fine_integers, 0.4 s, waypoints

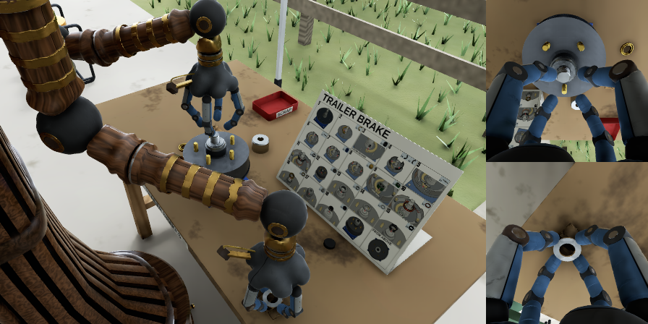R 323 -507 32, -1 0 -100, 100 -1 -1, 38, tips 0 -30 178, 31 0 178, 0 28 178, -28 0 178. L 446 -91 215, 0 0 -100, -70 72 0, 52, tips 0 36 178, 34 0 178, 0 -36 178, -34 0 178. Base. Camera 22 -794 797, 45 60 -66, 81 -59 0
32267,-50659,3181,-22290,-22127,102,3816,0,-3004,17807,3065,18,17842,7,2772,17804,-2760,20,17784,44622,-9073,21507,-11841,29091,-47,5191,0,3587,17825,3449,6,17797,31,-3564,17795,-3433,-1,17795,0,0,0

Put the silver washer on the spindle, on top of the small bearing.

32623,-49142,7876,-22292,-22130,116,2315,0,-2061,17373,1765,-182,17242,131,1370,17180,-1775,-60,17312,48134,-4171,21634,-11834,29094,-52,5237,0,3652,17870,3548,6,17917,31,-3585,17946,-3530,-1,17914,-2,-5,-4
